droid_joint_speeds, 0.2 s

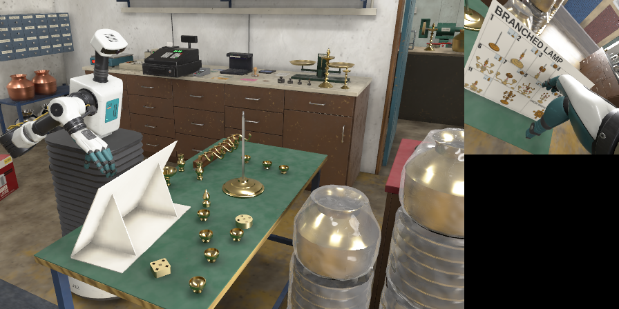R joints 41 78 106 76 -84 16, 513 -501 221, 0 0 -100, 100 0 0, 96, tips 15 -12 123, 21 106 124, 4 106 125, -13 107 122, -28 104 102. Torso joints 155. Base. Camera 1432 -1378 740, -41 83 -37, 90 44 -1

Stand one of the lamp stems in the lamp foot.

[0.01, 0.00, -0.01, 0.01, -0.01, -0.01, 0.00, 0.000, 0.000, 0.000, 0.000, 0.000, 0.000, 0.000, 0.000, 0.000, 0.000, 0.000, 0.000, 0.000, 0.000, 0.000, 0.000, 0.000, 0.000, 0.00]
